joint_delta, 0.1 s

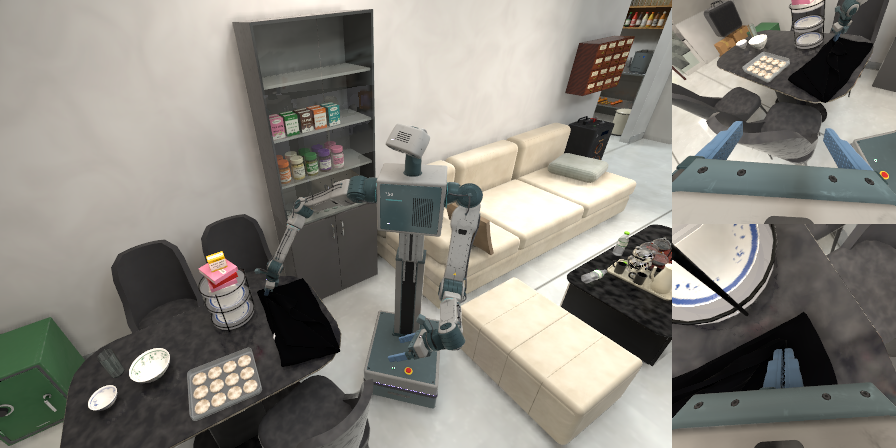R joints -33 57 72 38 -39 74, 231 -778 784, 10 -39 -91, -95 -32 3, 3. L joints 35 -4 78 54 -102 -90, 665 27 1099, 1 -83 -56, -94 19 -29, 110. Torso joints 915. Camera 1448 114 2162, -79 -28 -55, -28 96 -8

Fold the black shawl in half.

R503496493499503495499
